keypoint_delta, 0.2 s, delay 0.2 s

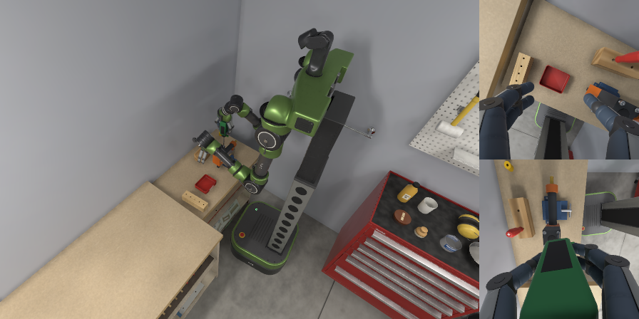R -8 1103 1179, 2 100 -2, 87 -3 -50, 36, tips 0 -26 144, 12 26 145, -12 27 146. L -120 1194 1039, -17 98 4, 26 0 97, 76, tips 0 47 146, 12 -46 147, -12 -46 147. Base. Camera 2218, 6 76 65, 100 -8 0

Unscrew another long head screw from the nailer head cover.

R500488502514500492489500507t500525491i500480494m500478493 L499501500502499505499499497t500500500i500500500m500500500 B500500500
